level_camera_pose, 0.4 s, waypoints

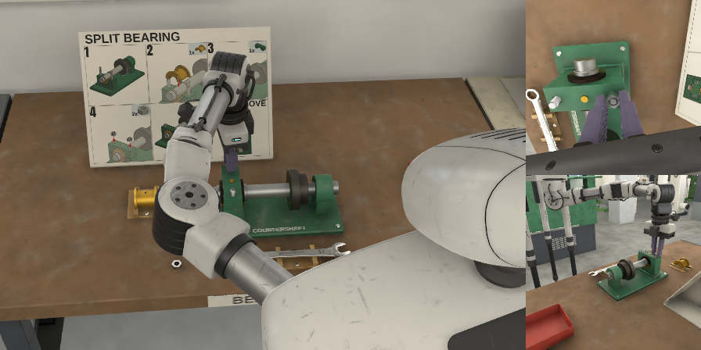R -40 905 1007, 0 100 0, -26 0 97, 16. Camera 1908, 2 68 73, 100 -3 0
R490726502500600500474500597016

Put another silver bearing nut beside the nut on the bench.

R490726502500600500475500597000
